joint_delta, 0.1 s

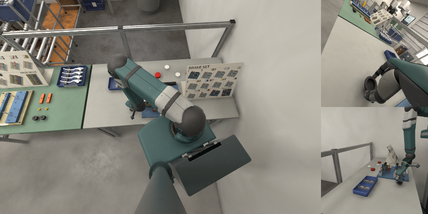R joints -26 78 114 -50 0, 432 202 32, 2 1 -100, 90 45 2, 26, tips 15 18 124, 15 73 125, 6 44 69. Torso joints 925. Base. Head -25 68. Camera -8 149 1002, 34 -16 -93, -42 -91 0

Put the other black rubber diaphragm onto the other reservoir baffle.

R516423567521500485t500505499i500496499m500500500 B500500500
